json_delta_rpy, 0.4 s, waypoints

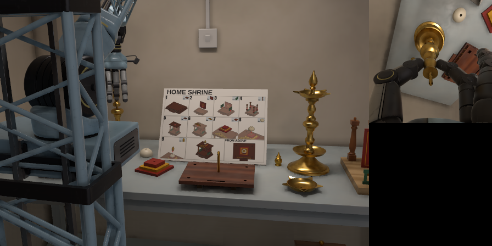R 776 224 242, -3 1 -100, -89 -46 2, 23, tips 0 -25 175, 30 99 175, 0 21 177, -30 99 175. Camera -702 -481 521, 93 26 -25, 26 -96 -2

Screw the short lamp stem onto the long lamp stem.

{"arm": {"position": {"x": 0.4, "y": -1.7, "z": -2.7}, "grip": 0.05, "thumb": {"thumb_x": 0.0, "thumb_y": 13.7, "thumb_z": -5.2}, "index": {"index_x": 0.0, "index_y": -0.1, "index_z": 0.1}, "middle": {"middle_x": 0.0, "middle_y": -22.4, "middle_z": -9.0}, "ring": {"ring_x": 0.0, "ring_y": -0.1, "ring_z": 0.1}}}
